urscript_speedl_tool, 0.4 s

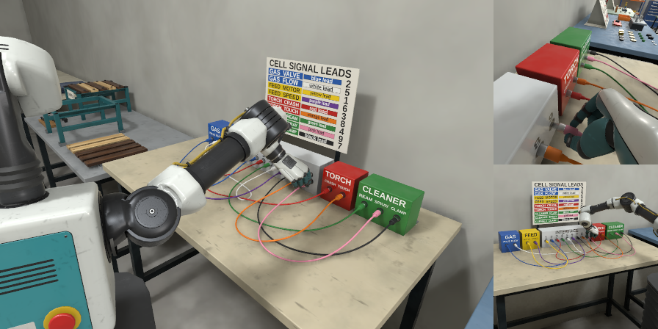R 207 531 1001, 38 86 33, 66 0 -75, 3, tips 16 34 125, 16 59 126, 6 45 63, -10 43 56, -22 41 51. Base. Camera 587, 0 42 91, 100 -1 0

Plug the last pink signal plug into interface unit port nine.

speedl(in_tool([0.008, 0.000, 0.004, 0.00, 0.00, 0.00]), a=5)
rq_move(255)
set_thumb([0.000, 0.000, 0.000])
set_index([0.000, 0.000, 0.000])
set_middle([0.000, 0.000, 0.000])
set_ring([0.000, 0.000, 0.000])
set_little([0.000, 0.000, 0.000])
set_base([0.000, 0.000, 0.000])
